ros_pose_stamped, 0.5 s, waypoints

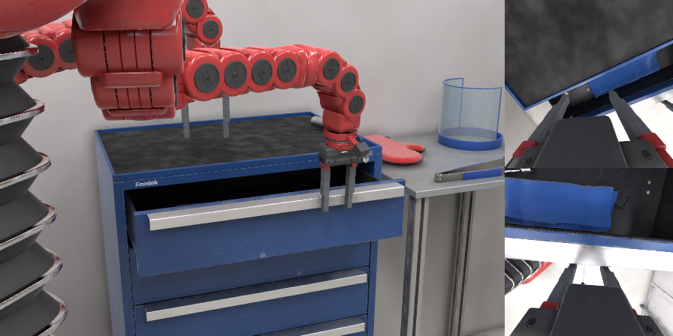R 678 -265 912, 6 5 -100, 71 -71 1, 44. L 641 37 1051, 0 0 -100, 42 -91 0, 78. Camera -561 -686 1399, 85 43 -30, 45 -89 -1
right_pose: {position: {x: 0.6779, y: -0.2651, z: 0.9121}, orientation: {x: -0.923, y: -0.382, z: -0.035, w: 0.011}}
right_gripper: {position: 0.0445}
left_pose: {position: {x: 0.6406, y: 0.0373, z: 1.0512}, orientation: {x: 0.976, y: 0.216, z: -0.002, w: 0.001}}
left_gripper: {position: 0.0782}

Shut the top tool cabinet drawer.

right_pose: {position: {x: 0.7079, y: -0.2344, z: 0.9115}, orientation: {x: -0.922, y: -0.382, z: -0.059, w: 0.007}}
right_gripper: {position: 0.0443}
left_pose: {position: {x: 0.6411, y: 0.0372, z: 1.0508}, orientation: {x: 0.976, y: 0.216, z: -0.002, w: 0.001}}
